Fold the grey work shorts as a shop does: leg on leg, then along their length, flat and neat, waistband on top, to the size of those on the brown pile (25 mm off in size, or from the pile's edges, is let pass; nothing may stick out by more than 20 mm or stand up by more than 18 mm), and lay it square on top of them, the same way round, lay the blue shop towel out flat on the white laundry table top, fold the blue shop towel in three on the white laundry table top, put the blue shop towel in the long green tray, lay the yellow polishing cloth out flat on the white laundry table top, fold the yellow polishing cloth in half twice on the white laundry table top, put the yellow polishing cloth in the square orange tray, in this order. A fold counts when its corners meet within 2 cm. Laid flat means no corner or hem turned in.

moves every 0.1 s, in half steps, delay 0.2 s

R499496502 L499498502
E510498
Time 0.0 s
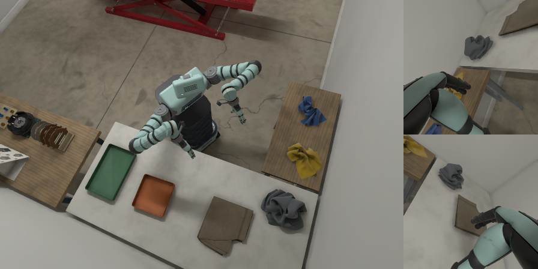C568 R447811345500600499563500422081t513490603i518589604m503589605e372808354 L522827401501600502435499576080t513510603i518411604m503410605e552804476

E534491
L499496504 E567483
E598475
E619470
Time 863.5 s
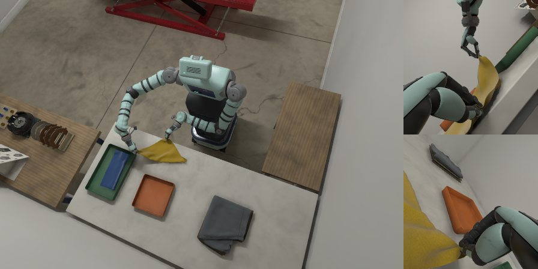C568 R350865363511596474538472412000t511531602i517534602m504534603e344838465 L396890394460573445543569559000t513466605i519461604m505461606e496884407

R513466511498500499500 L533448483503508497500
R513470511498500499500 L536448480503508495500
R516470512498502499500 L536448480503508497500
R518472514498502499500 L534448481503508497500e524482467
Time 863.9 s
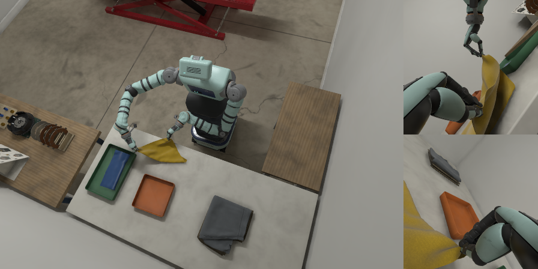C568 R352858364511595472538470413000t511531602i517534602m504534603e343835466 L402879391458576449549566558000t513466605i519462604m505461606e501882401

R519472516498502499500 L536450478503508497500
R521474517498502499500 L536450478503508497500
R521476517498500499500 L537450482503508495500
R523476517498500499500 L539450483503508495500e525478471
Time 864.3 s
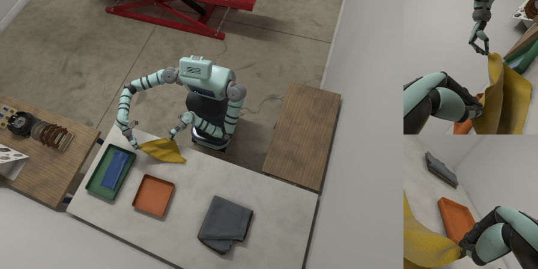C568 R356853367512595470536468412000t511531602i517534602m504534603e341832470 L410869386457578454554563556000t513466605i519462604m505461606e507879394

R527472516496502499500 L539452483503508497500
R529470515 L540452485503508497500
R525470518498502499500 L540454485503508497500
R526470520498502499500 L539454484503508497500
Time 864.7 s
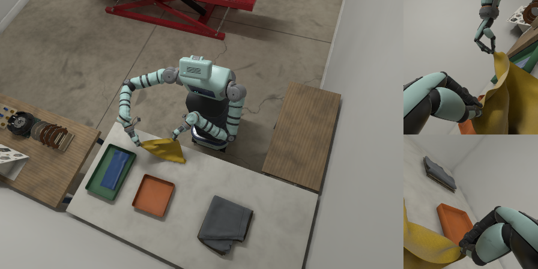C568 R361848371512594468535466413000t511531602i517534602m504534603e340829474 L418858382457580459560559554000t513466605i519462604m505461606e512875388

R528470521498502499500 L539452483503508497500e527468470
R532468520498502499500 L540452485503508495500
R534468520498502499500 L538452488503508495500
R537466521498504499500 L539450490503506497500
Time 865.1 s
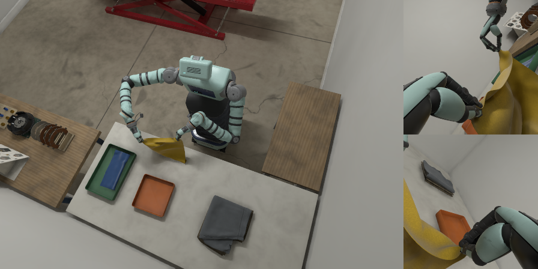C568 R367842375512593466533464413000t511531602i517534602m504534603e340825478 L426848378456583464565556551000t513466605i519462604m505461606e518869382

R539466521498504499500 L537452490503506497500
R537466521498502499500 L537454490503506495500
R537466523498504499500 L539454492503506495500
R538466525498504499500 L542452493503506495500
